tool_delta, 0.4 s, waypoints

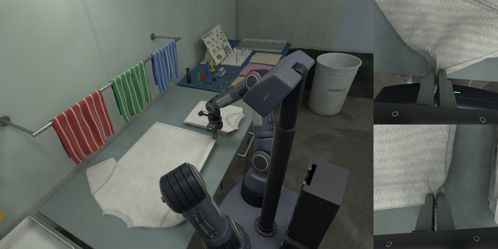R 70 901 1014, 0 100 -1, 48 1 88, 4. L -72 887 547, 0 100 0, 49 0 87, 4. Base. Camera 1772, -7 61 79, 99 11 0

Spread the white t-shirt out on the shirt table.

R500500500500500500497 L500499500500500500496 B453494500
